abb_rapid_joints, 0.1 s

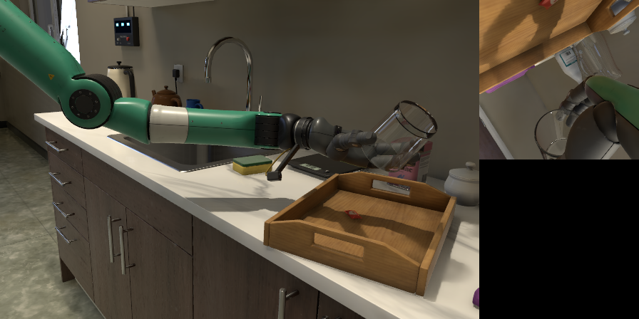R joints 37 41 46 -101 -40 -16, 632 -667 351, -34 -88 33, 85 -44 -29, 67, tips 21 15 153, 30 101 155, 6 103 155. Camera 31 -1006 505, 61 74 -27, 77 -63 2
MoveAbsJ [37.0,41.2,46.1,-100.9,-39.8,-15.6], vmax, fine, tool0;
g_MoveTo 67.0;
Set_thumb [21.5,14.6,153.2];
Set_index [30.1,101.3,154.5];
Set_middle [5.5,102.5,154.8];

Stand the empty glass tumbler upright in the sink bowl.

g_MoveTo 52.1;
Set_thumb [22.8,50.1,146.3];
Set_index [29.0,79.4,151.4];
Set_middle [5.9,89.1,152.4];
